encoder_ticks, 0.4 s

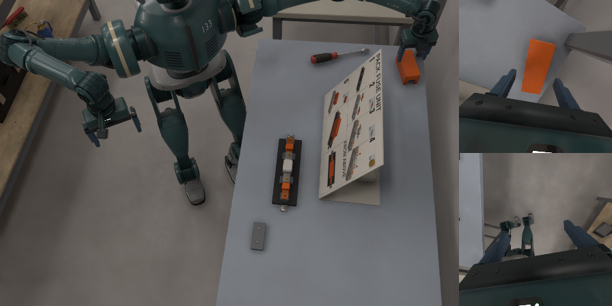R joints -17 129 39 106 -50 94 -144, 373 -297 333, 0 0 -100, 0 -100 0, 110. L joints 93 87 -100 47 -85 85 -58, 300 746 84, 0 0 -100, 30 95 0, 76. Torso joints 403. Base. Camera 1167 -175 1392, -50 12 -86, 36 93 -8
1855,3513,2489,3255,1481,3114,414,110,3106,3041,910,2585,1079,3015,1388,76,403,0,0,2048

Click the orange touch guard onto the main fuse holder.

1855,3513,2489,3255,1481,3114,414,110,3029,3026,875,2564,1159,2934,1370,76,403,0,0,2048
